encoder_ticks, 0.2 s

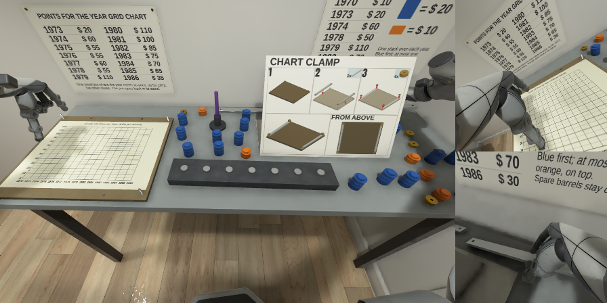R joints 63 77 -74 51 138 -47 -15, 700 -630 815, 6 45 -89, 99 -12 1, 7, tips 17 35 122, 18 68 124, 7 48 68, -11 46 60. L joints 85 97 -87 126 68 -53 59, 601 401 943, 0 0 -100, -100 0 0, 74, tips 9 10 133, 16 -112 134, 6 -47 81, -11 -44 72. Torso joints 577. Base. Camera 134 -11 1275, 67 -8 -74, -12 -99 0
2762,2929,1210,2634,3617,1512,1875,7,17,35,122,18,68,124,7,48,68,-11,46,60,3011,3146,1061,3476,2824,1445,2716,74,9,10,133,16,-112,134,6,-47,81,-11,-44,72,577,0,0,2048

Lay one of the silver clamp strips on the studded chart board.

2807,2946,1207,2627,3597,1470,1903,0,18,47,117,20,56,118,7,48,68,-11,46,60,3011,3146,1061,3477,2823,1446,2717,74,9,10,133,17,-112,135,6,-47,81,-11,-43,71,578,0,0,2048
